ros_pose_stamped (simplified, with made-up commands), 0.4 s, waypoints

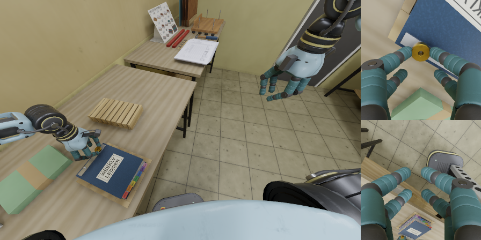R 358 -349 316, 0 0 -100, -99 -17 0, 12, tips 18 -21 131, 19 8 131, -19 8 131, -19 -21 131. L 393 322 77, 0 0 -100, -100 -4 0, 20, tips 19 18 130, 19 -18 133, -19 -28 131, -19 28 131. Base. Camera 126 -13 569, 58 -10 -80, -18 -98 0
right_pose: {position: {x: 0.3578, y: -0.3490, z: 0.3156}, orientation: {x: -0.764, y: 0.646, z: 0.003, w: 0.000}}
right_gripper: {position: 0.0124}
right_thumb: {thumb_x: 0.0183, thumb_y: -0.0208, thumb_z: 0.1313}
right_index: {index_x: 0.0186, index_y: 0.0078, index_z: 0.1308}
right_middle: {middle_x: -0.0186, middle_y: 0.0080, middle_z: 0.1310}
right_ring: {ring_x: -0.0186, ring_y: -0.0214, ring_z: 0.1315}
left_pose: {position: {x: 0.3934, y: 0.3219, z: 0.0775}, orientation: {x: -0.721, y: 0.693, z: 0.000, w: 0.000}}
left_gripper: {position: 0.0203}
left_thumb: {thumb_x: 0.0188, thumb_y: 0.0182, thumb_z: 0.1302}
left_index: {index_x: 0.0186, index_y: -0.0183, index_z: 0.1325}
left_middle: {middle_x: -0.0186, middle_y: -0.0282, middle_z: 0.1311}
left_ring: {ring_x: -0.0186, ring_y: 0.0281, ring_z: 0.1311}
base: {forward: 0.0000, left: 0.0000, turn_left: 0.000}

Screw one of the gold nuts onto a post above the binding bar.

right_pose: {position: {x: 0.3576, y: -0.3488, z: 0.3156}, orientation: {x: -0.764, y: 0.646, z: 0.003, w: 0.001}}
right_gripper: {position: 0.0126}
right_index: {index_x: 0.0186, index_y: 0.0077, index_z: 0.1308}
right_middle: {middle_x: -0.0186, middle_y: 0.0079, middle_z: 0.1311}
right_ring: {ring_x: -0.0186, ring_y: -0.0214, ring_z: 0.1314}
left_pose: {position: {x: 0.4002, y: 0.3200, z: 0.0779}, orientation: {x: -0.553, y: 0.833, z: 0.000, w: 0.000}}
left_gripper: {position: 0.0052}
left_thumb: {thumb_x: 0.0186, thumb_y: 0.0120, thumb_z: 0.1282}
left_index: {index_x: 0.0186, index_y: -0.0039, index_z: 0.1276}
left_middle: {middle_x: -0.0186, middle_y: -0.0283, middle_z: 0.1310}
left_ring: {ring_x: -0.0186, ring_y: 0.0282, ring_z: 0.1314}
base: {forward: -0.0001, left: 0.0000, turn_left: 0.000}
